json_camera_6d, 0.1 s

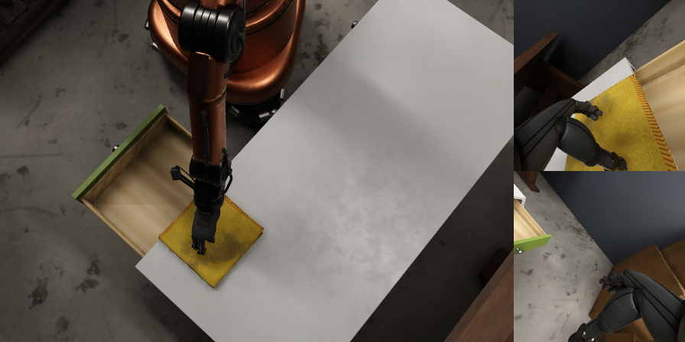R -500 -392 1137, 4 27 96, -66 73 -18, 81, tips 13 -10 103, 18 89 104, 3 90 105, -11 90 102. L -122 142 1227, 3 29 96, 20 -94 28, 70, tips 11 4 104, 20 -78 105, 5 -80 105, -8 -34 54. Camera 1678, -3 -27 -96
{"right": {"position": [-0.500, -0.392, 1.137], "rotation": [0.754, 0.623, -0.208, -0.656, 0.733, -0.179], "gripper": 0.081, "thumb": [0.013, -0.010, 0.103], "index": [0.018, 0.089, 0.104], "middle": [0.003, 0.090, 0.105], "ring": [-0.011, 0.090, 0.102]}, "left": {"position": [-0.122, 0.142, 1.227], "rotation": [-0.980, -0.180, 0.085, 0.197, -0.941, 0.276], "gripper": 0.070, "thumb": [0.011, 0.004, 0.104], "index": [0.020, -0.078, 0.105], "middle": [0.005, -0.080, 0.105], "ring": [-0.008, -0.034, 0.054]}}

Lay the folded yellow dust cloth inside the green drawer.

{"right": {"position": [-0.500, -0.392, 1.136], "rotation": [0.754, 0.624, -0.208, -0.656, 0.733, -0.178], "gripper": 0.081, "thumb": [0.013, -0.010, 0.103], "index": [0.018, 0.089, 0.104], "middle": [0.003, 0.090, 0.105], "ring": [-0.011, 0.090, 0.102]}, "left": {"position": [-0.138, 0.157, 1.225], "rotation": [-0.980, -0.181, 0.086, 0.198, -0.940, 0.279], "gripper": 0.068, "thumb": [0.012, 0.002, 0.105], "index": [0.020, -0.078, 0.105], "middle": [0.006, -0.081, 0.105], "ring": [-0.008, -0.034, 0.055]}}
